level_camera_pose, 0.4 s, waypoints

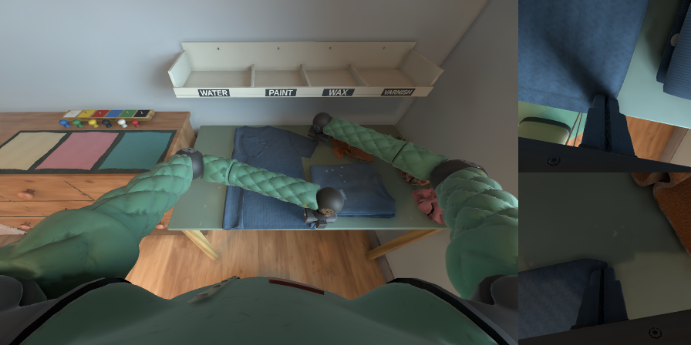R 343 704 767, 20 93 32, 85 0 -53, 2. L 223 707 268, 0 100 0, 100 0 1, 3. Base. Head 0 52. Camera 1482, 0 79 61, 100 0 0
R586676442520593532585500447002 L556677317500600500600500501003 B500500500 E500500

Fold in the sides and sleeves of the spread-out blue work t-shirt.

R585674442520591535586500450004 L556676317502600500600498500006
